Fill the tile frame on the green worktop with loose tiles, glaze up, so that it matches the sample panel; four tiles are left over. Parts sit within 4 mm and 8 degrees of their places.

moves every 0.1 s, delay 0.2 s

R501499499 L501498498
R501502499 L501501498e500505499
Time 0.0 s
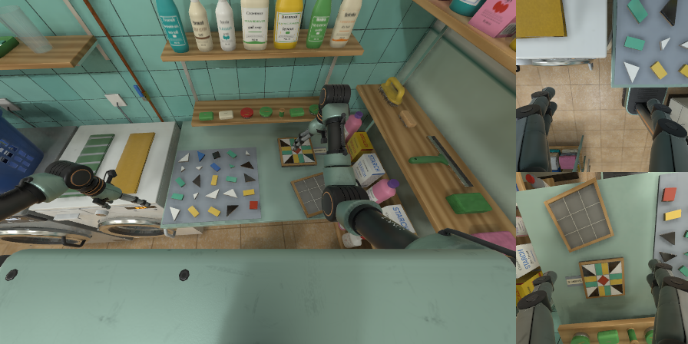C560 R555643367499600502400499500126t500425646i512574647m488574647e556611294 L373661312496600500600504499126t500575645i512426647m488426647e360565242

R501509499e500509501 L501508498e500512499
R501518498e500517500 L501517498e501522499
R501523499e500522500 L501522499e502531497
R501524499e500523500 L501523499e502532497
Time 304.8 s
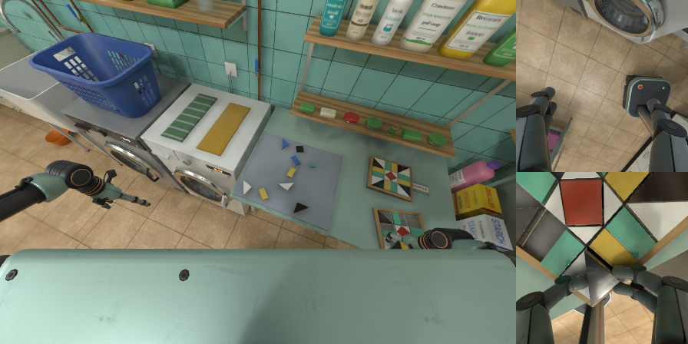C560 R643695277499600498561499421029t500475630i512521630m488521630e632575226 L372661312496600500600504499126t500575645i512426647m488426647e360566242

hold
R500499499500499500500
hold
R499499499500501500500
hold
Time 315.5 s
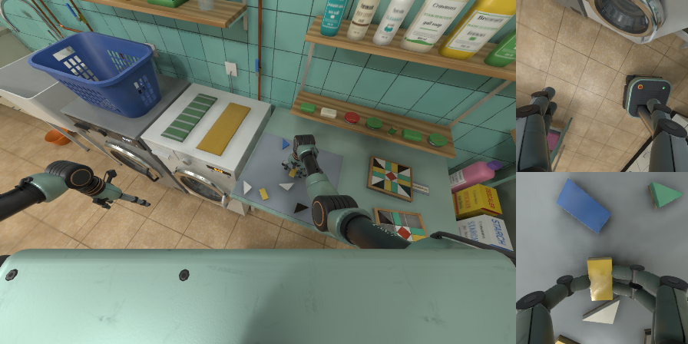C560 R546693367500600498589499454024t500478629i512519630m488519631e550615289 L373661312496600500600504499126t500575645i512426647m488426647e361565242

R534498473500480500500
R536498473500479500500
R536499474499479500500
R537499474499480500500
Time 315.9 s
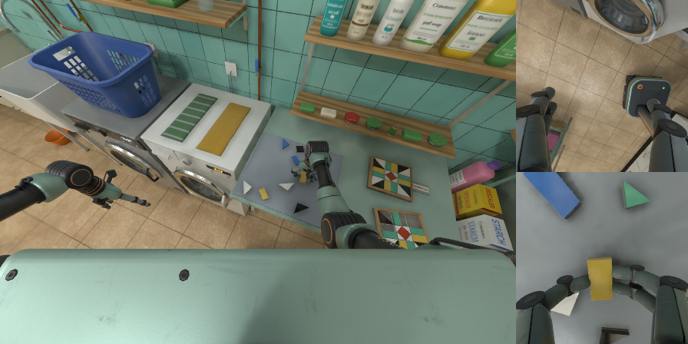C560 R558693358501600498598499479024t500478629i512519630m488519631e556622278 L373661312496600500600504499126t500575645i512426647m488426647e360565242

R537499473500480501500
R538498473500480501500
R539498474500480500500
R539499473500480500500
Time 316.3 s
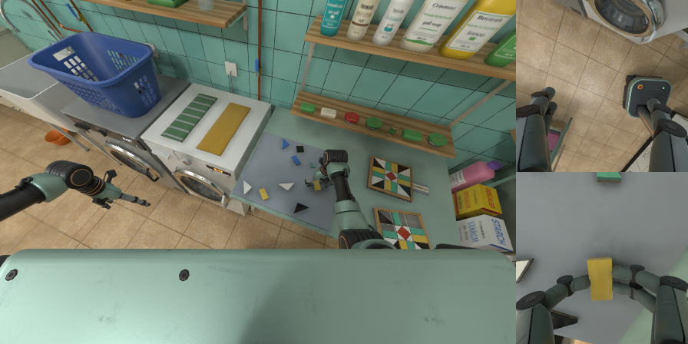C560 R572692348501600499600499508024t500478629i512519630m488519631e567625268 L373661312496600500600504499126t500575645i512426647m488426647e360566242

R538501473500479500500
R537500474500480500500
R538500473500480500500
R539500473500480500500
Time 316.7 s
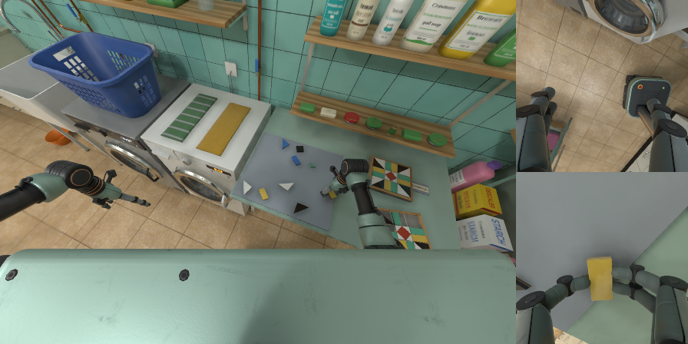C560 R586692338501600499593499536024t500478629i512519630m488519631e581625257 L372661312496600500600504499126t500575645i512426647m488426647e360566242

R540501473499479500500
R538500474500480500500
R538500473500480500500
R538500472500480500500
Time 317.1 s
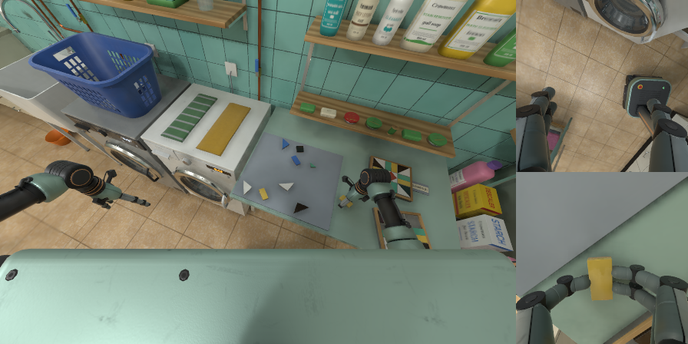C560 R601693327502600499579499561024t500478629i512519630m488519631e595621248 L372661312496600500600504499126t500575645i512426647m488426647e360566242

R538499472500480500500
R538499472500480500500
R538499472500479500500
R536499472500480501500
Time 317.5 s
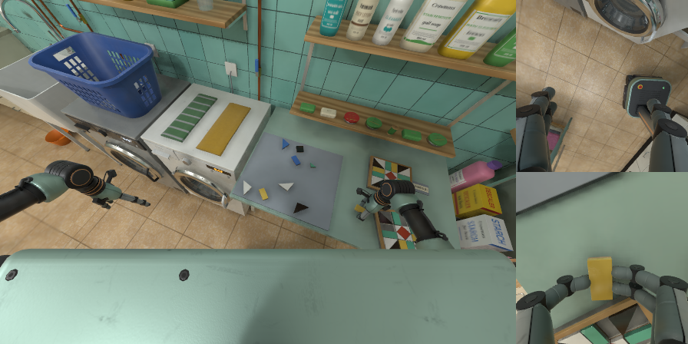C560 R616693315502600500558499581024t500478629i512519630m488519631e609612239 L372661312496600500600504499126t500575645i512426647m488426647e360566242

R537499471500479500500
R535499474500481500500
R530499478500484500500
R522500485500488500500
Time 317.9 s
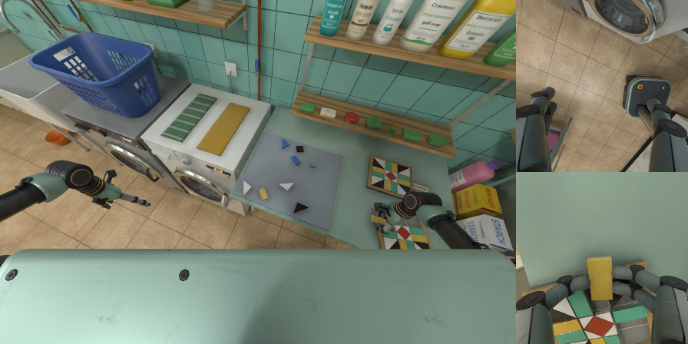C560 R631693304502600500532499595024t500478629i512519630m488519631e620599234 L372661312496600500600504499126t500575645i512426647m488426647e360566242

R514501490500492500500
R507501495500495500500
R503499498500497500500
R500499499500498500500t500503500i500496498
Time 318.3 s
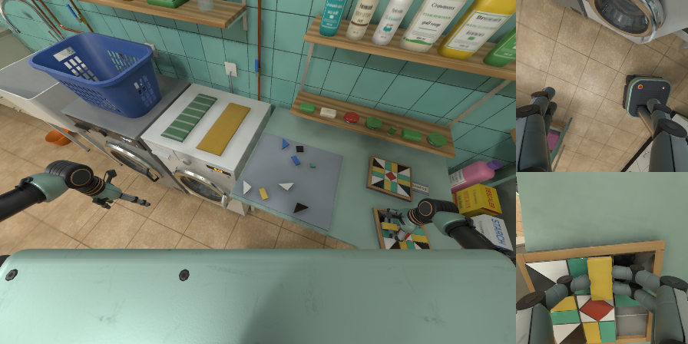C560 R639693298502600500517499598024t500478629i512519630m488519631e624593232 L372661312496600500600504499126t500575645i512426647m488426647e360566242

R500499499
hold
hold
hold
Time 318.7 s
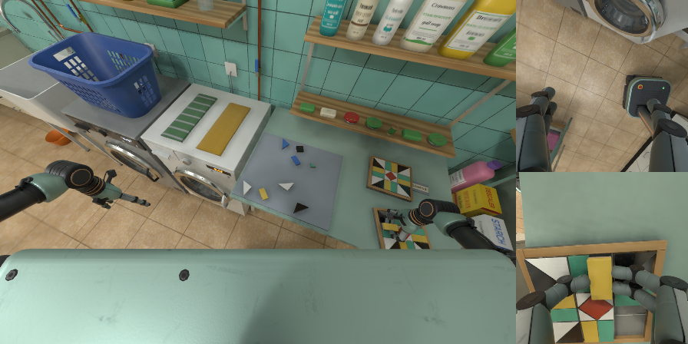C560 R639693298502600500515500599025t500477630i512519630m488519631e624593232 L372661312496600500600504499126t500575645i512426647m488426647e360566242

hold
R499499500
hold
R499499499
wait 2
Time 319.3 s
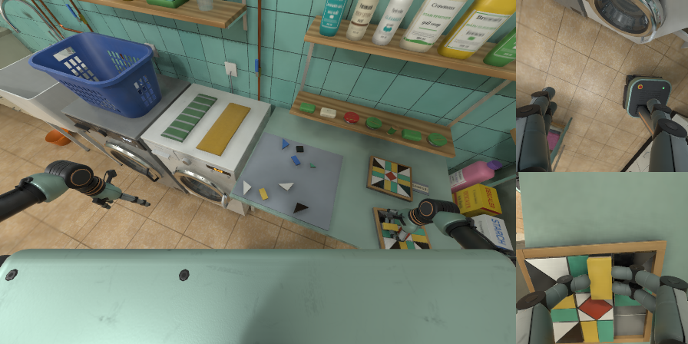C560 R639693298502600500515500599025t500477630i512519630m488519631e624593232 L372661312496600500600504499126t500575645i512426647m488426647e360566242

R500501499500501500500
R500503500t500503498i500497499
R500503500500501500500m500498499
R500503499t500502498
R500501499t500502499i500498499m500499500
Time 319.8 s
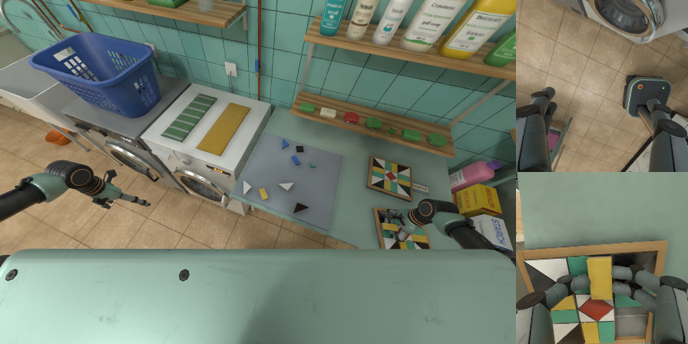C560 R639694298502600500516500599025t500477630i512519630m488519631e624594232 L372661312496600500600504499126t500575645i512426647m488426647e360566242

R500500499501498500500
hold
R500499499500499500500
hold
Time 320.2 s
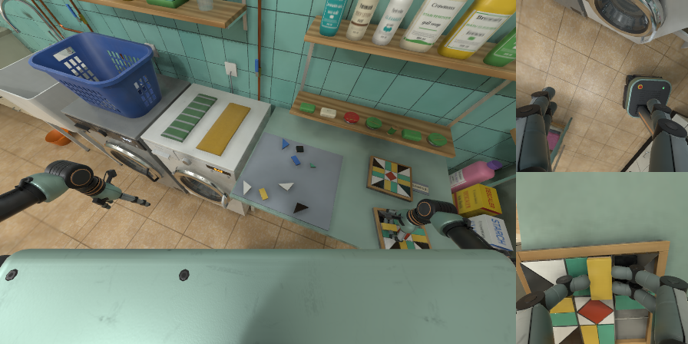C560 R639695298502600500515499599025t500477630i512519630m488519631e623595232 L372661312496600500600504499126t500575645i512426647m488426647e360566242

hold
R501499499500499500500
R502499500
hold
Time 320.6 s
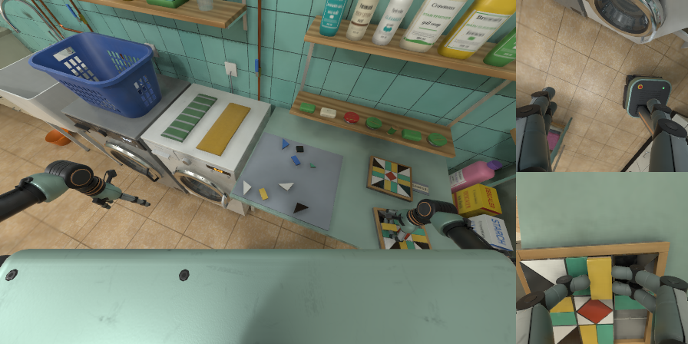C560 R639695298502600500514500599025t500477630i512519630m488519631e623595232 L372661312496600500600504499126t500575645i512426647m488426647e360566242

R501500499500501500500
hold
R500499499
hold
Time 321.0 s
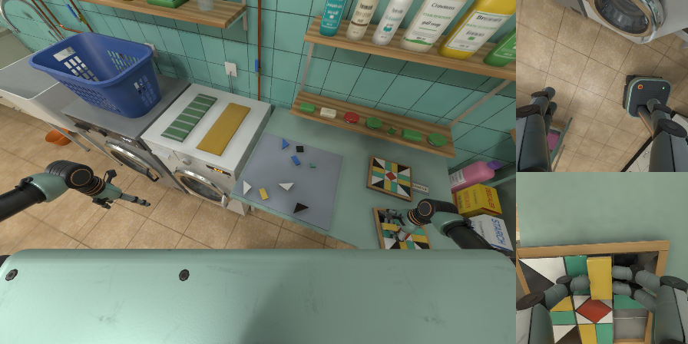C560 R640695298502600500514500599025t500477630i512519630m488519631e623595233 L372661312496600500600504499126t500575645i512426647m488426647e360566242

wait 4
R500499499500501500500
hold
hold
R499499499501501500500
R499499499501502500500
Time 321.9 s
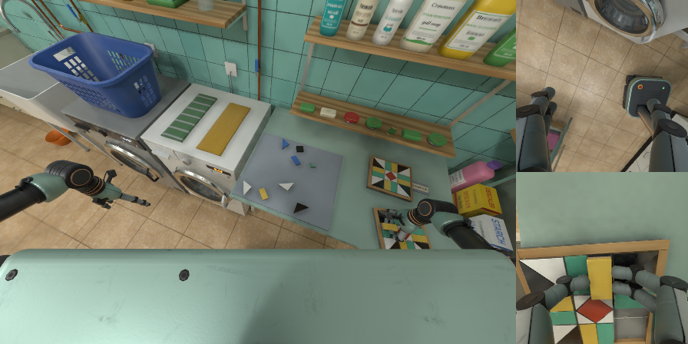C560 R640695298502600500515500599025t500477630i512519630m488519631e623595233 L372661312496600500600504499126t500575645i512426647m488426647e360566242

R499499499500501500500
R500500499500499500500
R500500499
R500499499500499500500
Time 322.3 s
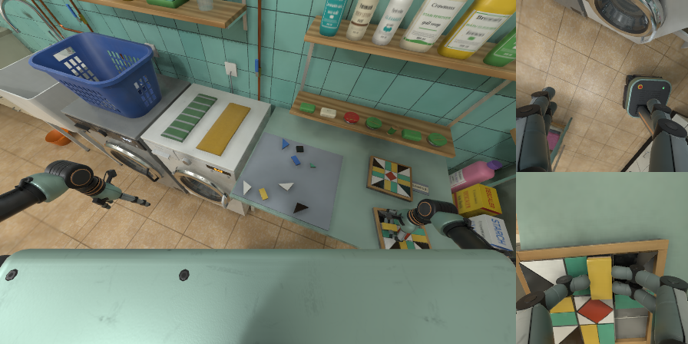C560 R639695298502600500517499599025t500477630i512519630m488519631e623595233 L372661312496600500600504499126t500575645i512426647m488426647e360566242

hold
R500499499
hold
R500499499500501500500
hold
R499499500500500500500
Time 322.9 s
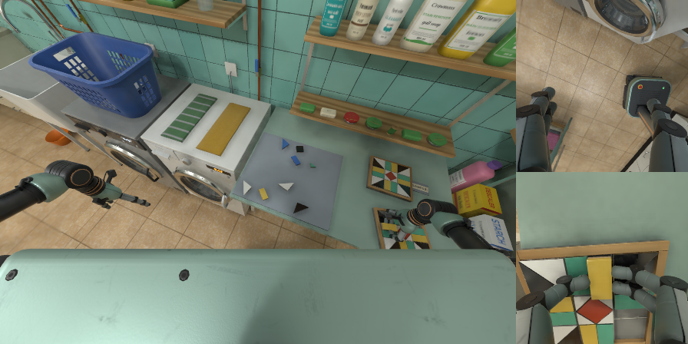C560 R639695298502600500515499599025t500477630i512519630m488519631e623595233 L372661312496600500600504499126t500575645i512426647m488426647e360566242

R499499500500498500500
hold
hold
R501499498500499500500
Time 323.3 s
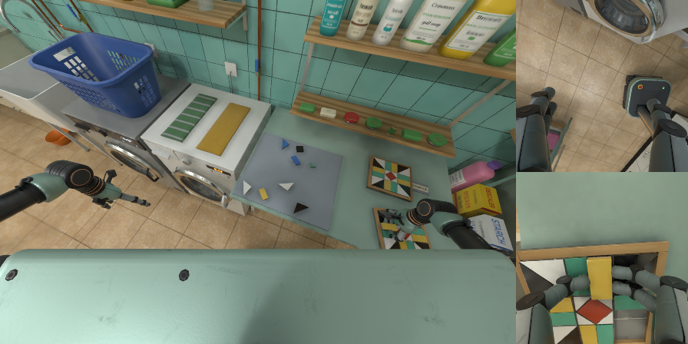C560 R639695298502600500515500599025t500477630i512519630m488519631e623595233 L372661312496600500600504499126t500575645i512426647m488426647e360566242

hold
hold
R500499499501501500500
hold
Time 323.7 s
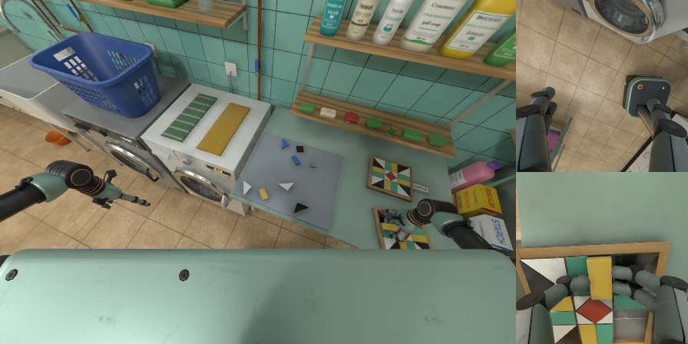C560 R639695298502600500514500599025t500477630i512519630m488519631e623595233 L372661312496600500600504499126t500575645i512426647m488426647e360566242

hold
Rt500502500i500499500
R500499499t500501500m500499500
Rt500499500i500501500m500501500
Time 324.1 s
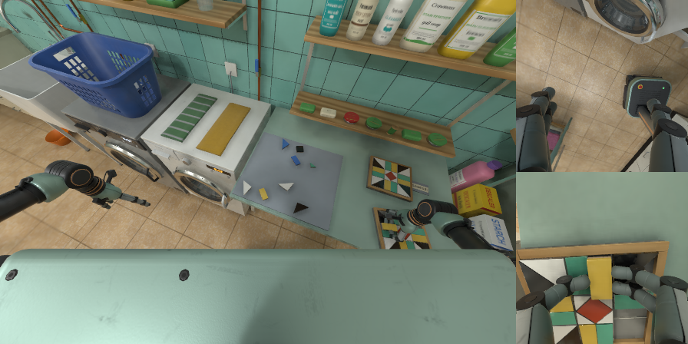C560 R639695298502600501514499599025t500477630i512519630m488519631e623595232 L372661312496600500600504499126t500575645i512426647m488426647e360566242

Rt500498500i500502500m500502500
Rt500496500i500504500m500504500
Rt500496500i500504500m500505500
Rt500498500i500504500m500505500
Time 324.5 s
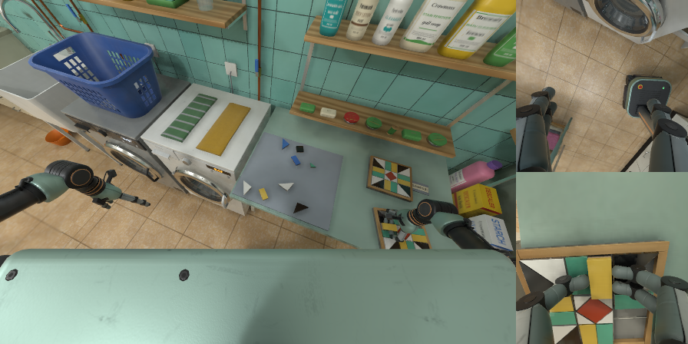C560 R639695298502600501514499599028t500475630i512520631m488521631e623595232 L372661312496600500600504499126t500575645i512426647m488426647e360566242

Ri500503500
Rt500501499
hold
hold
hold
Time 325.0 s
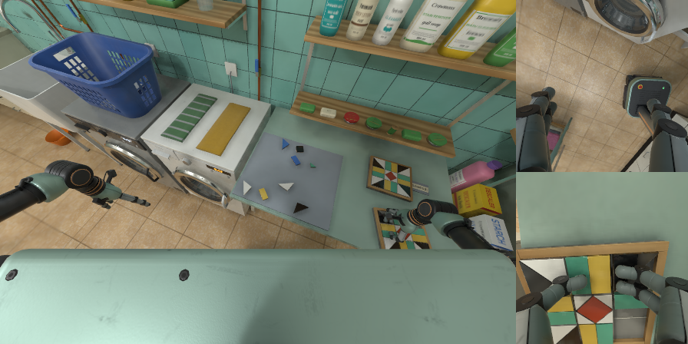C560 R639694298502600501514499599035t500473629i512525631m488526631e623595232 L372661312496600500600504499126t500575645i512426647m488426647e360566242

hold
R500498499
R500496499
R500494500
R500492499
R500490499
R500490499
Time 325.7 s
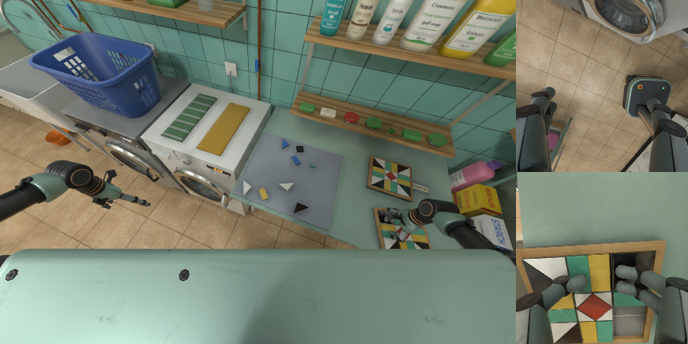C560 R639693298502600501514499599035t500473629i512525631m488526631e624593232 L372661312496600500600504499126t500575645i512426647m488426647e360566242

R500492499
R501494499
R500496500
hold
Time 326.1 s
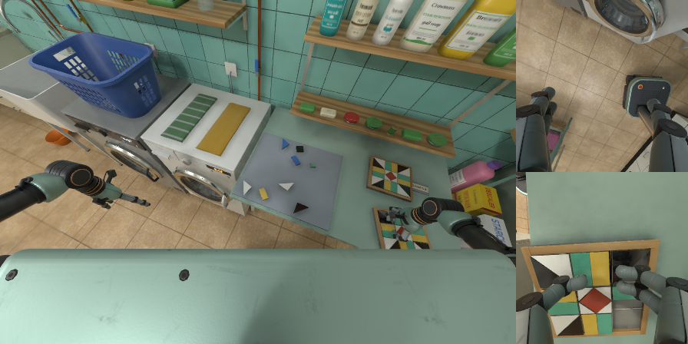C560 R639690298502600501514499599035t500473629i512525631m488526631e627589232 L372661312496600500600504499126t500575645i512426647m488426647e360566242

R500499499
hold
B500500501
B497499508
B491496522
B485493538
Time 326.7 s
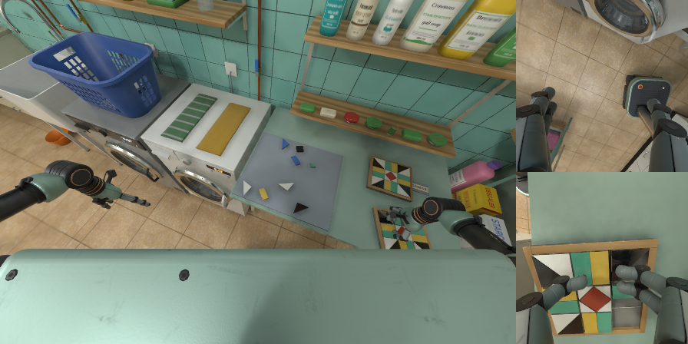C560 R639689298502600501514499599035t500473629i512525631m488526631e627588232 L372661312496600500600504499126t500575645i512426647m488426647e360566242

R500498497500500500500 B480491553
B476489564
B473487571
B472486574
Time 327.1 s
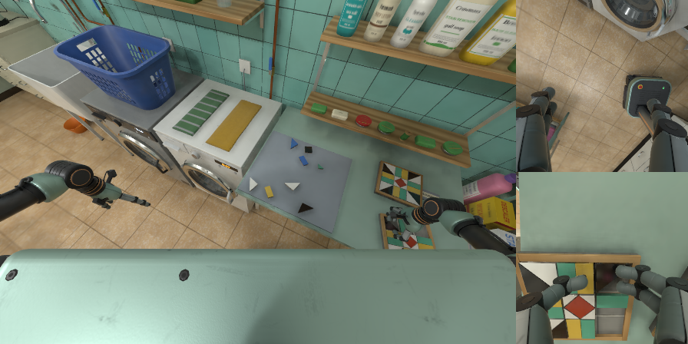C560 R639689298502600500514499599035t500473629i512525631m488526631e628588231 L372661311496600499600504499126t500575645i512426647m488426647e360565241

B472487575
B473487572
R501500499 B477489561
B481491551
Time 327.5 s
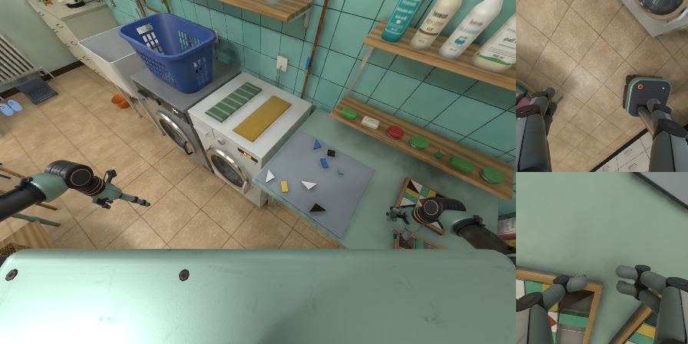C560 R639689298502600500514499599035t500473629i512525631m488526631e627588232 L372661312496600500600504499126t500575645i512426647m488426647e360566242

B487494537
B493497519
hold
hold
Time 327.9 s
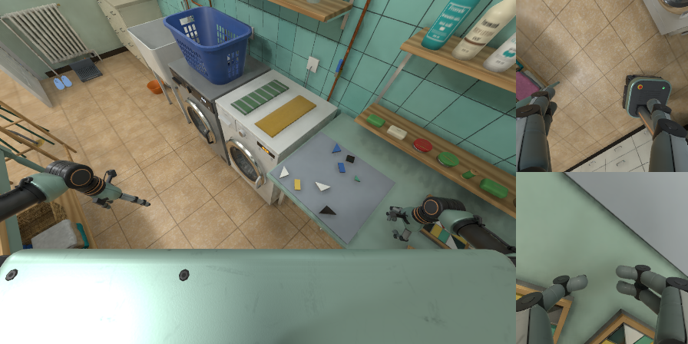C559 R639689299502600501514499599035t500473629i512525631m488526631e627589233 L372661312496600500600504499126t500575645i512426647m488426647e360566243

hold
hold
hold
R499499498i500501500
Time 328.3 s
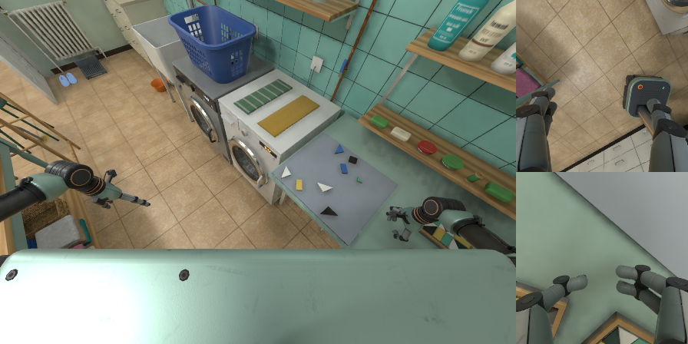C560 R639689298502600500514500599035t500473629i512525631m488526631e627588232 L372661312496600500600504499126t500575645i512426647m488426647e360566242

R494499501t500499500i500502500m500501499
R487498504
R474498508
R463498510500499500500t500499500
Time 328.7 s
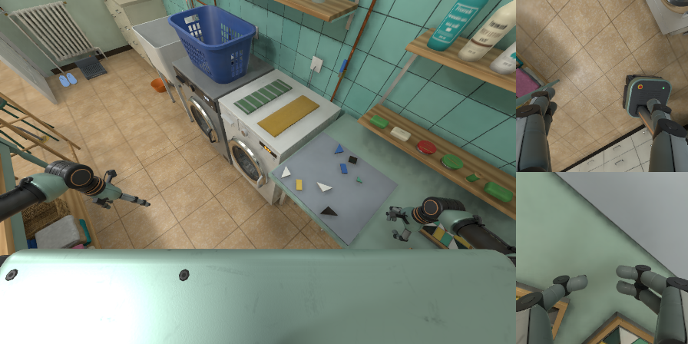C560 R639689299502600500514499599036t500473629i512526631m488526631e627589232 L372661312496600500600504499126t500575645i512426647m488426647e360566242

R452498513
R448498514500499500500
R446500514500499500500
R446501515
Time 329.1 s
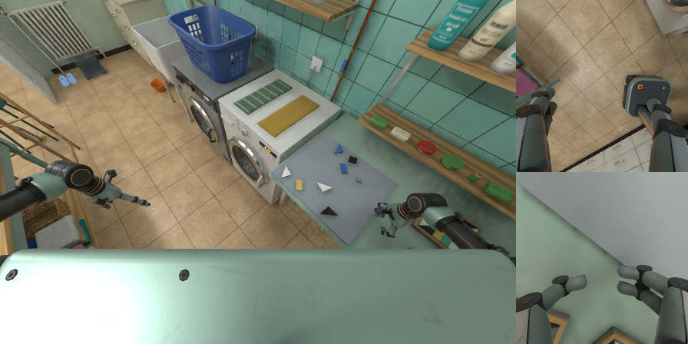C560 R625688303502600500514499599038t500472629i512527631m488527630e623595231 L372661312496600500600504499126t500575645i512426647m488426647e360566242

R447501515500499500500
R446500515
R447500515500499500500
R449501515500499500500
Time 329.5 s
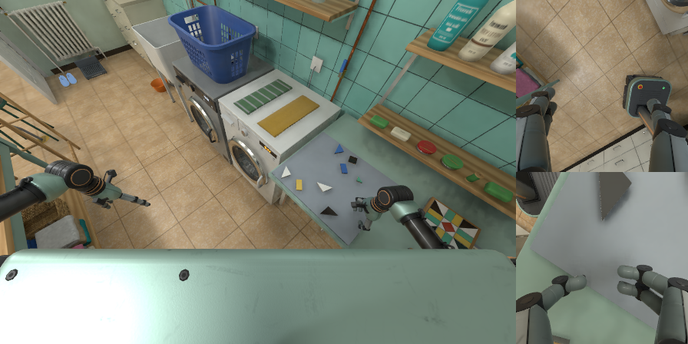C560 R603689309502600500512499599038t500472629i512527631m488527630e609610232 L372661312496600500600504499126t500575645i512426647m488426647e360566242

R456505514
R468509509
R483509504
R494507501
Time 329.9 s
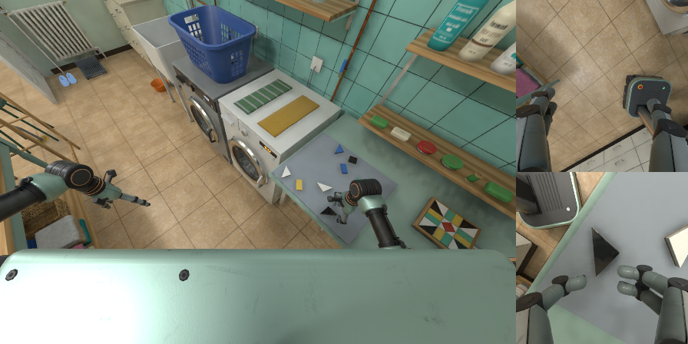C560 R582690315502600500511499599038t500472629i512527631m488527630e589624236 L372661312496600500600504499126t500575645i512426647m488426647e360566242

hold
hold
hold
hold
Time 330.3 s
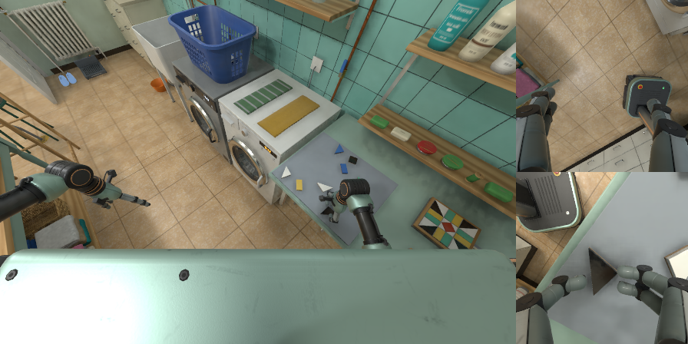C560 R578693316502600500511500599038t500472629i512527631m488527630e582626237 L372661312496600500600504499126t500575645i512426647m488426647e360566242

R501502499
R501504499
R502506499
R502508500
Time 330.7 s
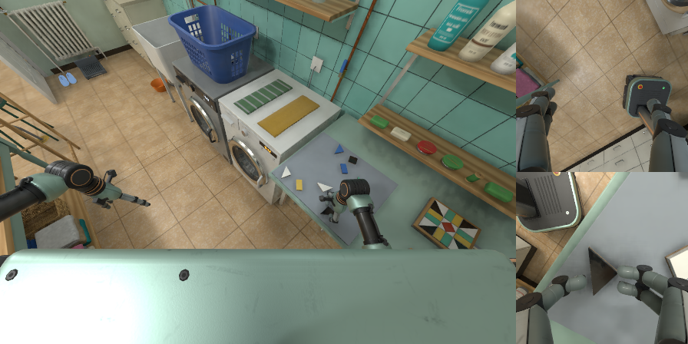C560 R578694316502600500511500599038t500472629i512527631m488527630e582626237 L372661312496600500600504499126t500575645i512426647m488426647e360566242

R502509499500499500500
R501508499
R501506500
R500504500
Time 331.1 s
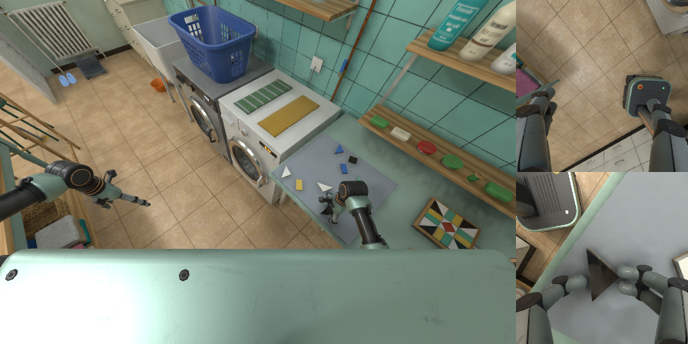C560 R578697316502600500510500599038t500472629i512527631m488527630e581626238 L372661312496600500600504499126t500575645i512426647m488426647e360566242

R500502499
hold
R501500499
hold
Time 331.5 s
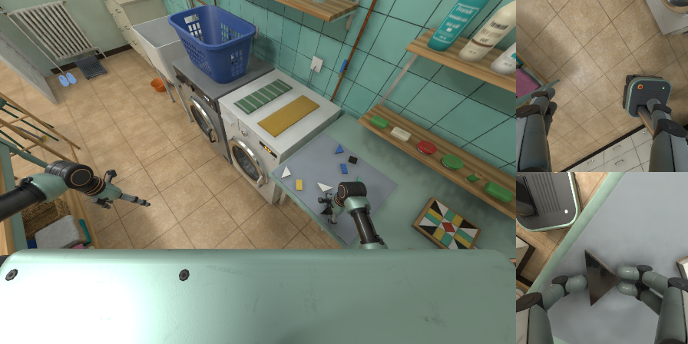C560 R578699317502600500510500599038t500472629i512527631m488527630e581626238 L372661312496600500600504499126t500575645i512426647m488426647e360566242

Rt500505500i500496500m500496500
R501500499i500495500m500495500
R501501499t500505500
Ri500495500m500495500
Rt500497500i500501500m500495500
Rt500498500i500499500m500499500
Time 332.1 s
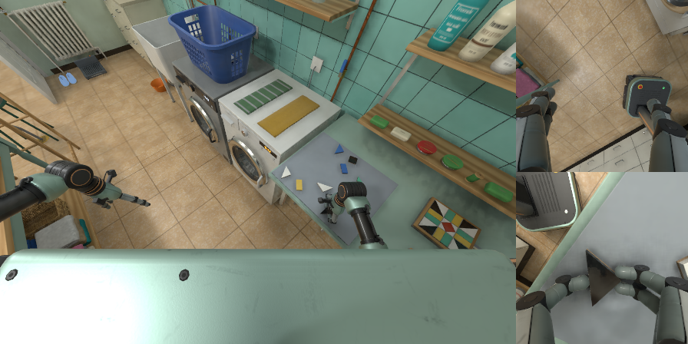C560 R578699317502600500510499599029t500476629i512523630m488522630e581626238 L372661312496600500600504499126t500575645i512426647m488426647e360566242

Rt500501499i500499499
hold
Rt500504499i500497500m500499500
Rm500498500
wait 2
R501499499t500503499
R501497499
R501494499i500497499m500497499
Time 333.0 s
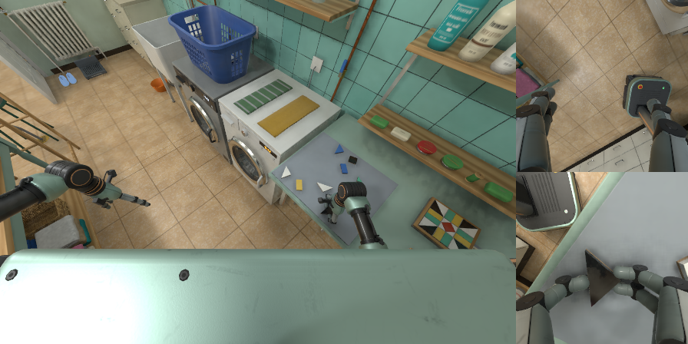C560 R578699317502600500510499599029t500476629i512522630m488521630e581626238 L372661312496600500600504499126t500575645i512426647m488426647e360566242

R501490499
R500489499
R501489500
R504491498
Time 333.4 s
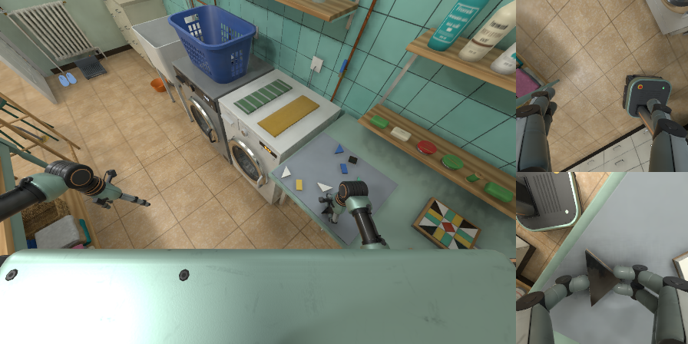C560 R578696316502600500510500599028t500476629i512522631m488521631e581626237 L372661312496600500600504499126t500575645i512426647m488426647e360566242

R509494495
R518497487500499500500
R528498481500498500500
R535498476500498501500
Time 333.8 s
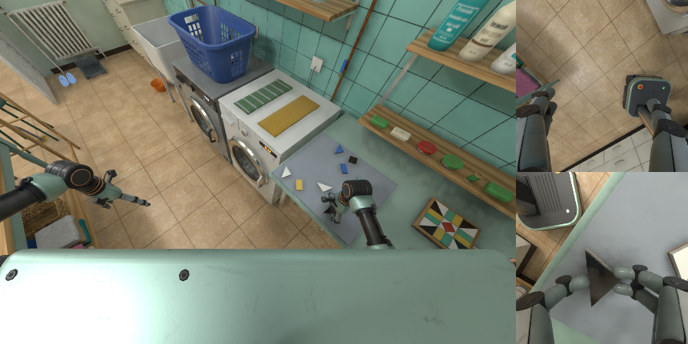C560 R580693315502600500510500599028t500476629i512522631m488521631e584625236 L372661312496600500600504499126t500575645i512426647m488426647e360566242

R538498475500497501500
R538498475
R538498475500497500500
R539499474500497500500
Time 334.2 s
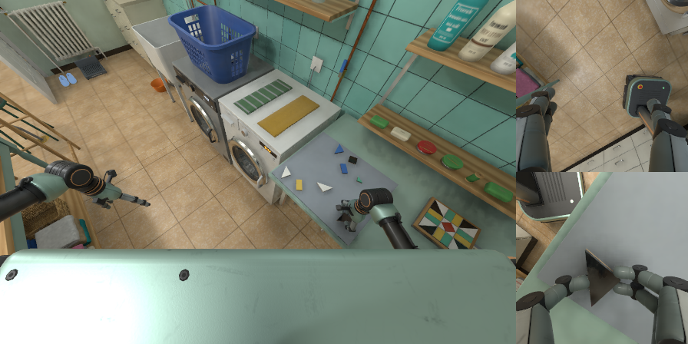C560 R594693306502600500506500600028t500476629i512522631m488521631e599617230 L372661312496600500600504499126t500575645i512426647m488426647e360566242

R540499473500497500500
R539498475501498500500
R539498475501498500500
R540498475500497500500
